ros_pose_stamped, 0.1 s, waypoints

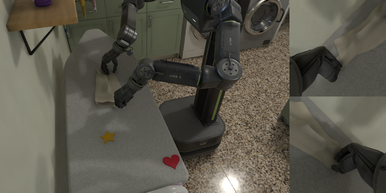R 574 122 893, 0 0 -100, 100 0 0, 15, tips 13 26 105, 18 54 105, 4 53 105, -11 53 102, -23 54 92. L 564 364 890, 0 0 -100, -100 0 0, 0, tips 17 -37 67, 15 -39 104, 5 -37 63, -9 -34 56, -19 -32 51. Camera 656 1025 1563, -20 -70 -69, -96 28 -1
right_pose: {position: {x: 0.5741, y: 0.1221, z: 0.8927}, orientation: {x: -0.708, y: -0.706, z: -0.001, w: 0.001}}
right_gripper: {position: 0.0154}
right_thumb: {thumb_x: 0.0127, thumb_y: 0.0257, thumb_z: 0.1048}
right_index: {index_x: 0.0181, index_y: 0.0541, index_z: 0.1053}
right_middle: {middle_x: 0.0035, middle_y: 0.0531, middle_z: 0.1052}
right_ring: {ring_x: -0.0108, ring_y: 0.0527, ring_z: 0.1024}
right_little: {little_x: -0.0235, little_y: 0.0544, little_z: 0.0917}
left_pose: {position: {x: 0.5641, y: 0.3640, z: 0.8903}, orientation: {x: 0.707, y: -0.708, z: 0.001, w: 0.000}}
left_gripper: {position: 0.0000}
left_thumb: {thumb_x: 0.0175, thumb_y: -0.0371, thumb_z: 0.0673}
left_index: {index_x: 0.0146, index_y: -0.0394, index_z: 0.1043}
left_middle: {middle_x: 0.0054, middle_y: -0.0367, middle_z: 0.0627}
left_ring: {ring_x: -0.0086, ring_y: -0.0341, ring_z: 0.0559}
left_little: {little_x: -0.0188, little_y: -0.0322, little_z: 0.0505}

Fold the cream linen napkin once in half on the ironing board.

right_pose: {position: {x: 0.5748, y: 0.1220, z: 0.8894}, orientation: {x: -0.710, y: -0.704, z: 0.001, w: 0.004}}
right_gripper: {position: 0.0212}
right_thumb: {thumb_x: 0.0127, thumb_y: 0.0230, thumb_z: 0.1050}
right_index: {index_x: 0.0184, index_y: 0.0586, index_z: 0.1063}
right_middle: {middle_x: 0.0034, middle_y: 0.0544, middle_z: 0.1058}
right_ring: {ring_x: -0.0108, ring_y: 0.0528, ring_z: 0.1024}
right_little: {little_x: -0.0234, little_y: 0.0545, little_z: 0.0917}
left_pose: {position: {x: 0.5651, y: 0.3645, z: 0.8879}, orientation: {x: 0.706, y: -0.708, z: 0.000, w: 0.000}}
left_thumb: {thumb_x: 0.0175, thumb_y: -0.0374, thumb_z: 0.0673}
left_index: {index_x: 0.0126, index_y: -0.0491, index_z: 0.1062}
left_middle: {middle_x: 0.0053, middle_y: -0.0362, middle_z: 0.0633}
left_ring: {ring_x: -0.0087, ring_y: -0.0334, ring_z: 0.0563}
left_little: {little_x: -0.0185, little_y: -0.0318, little_z: 0.0510}
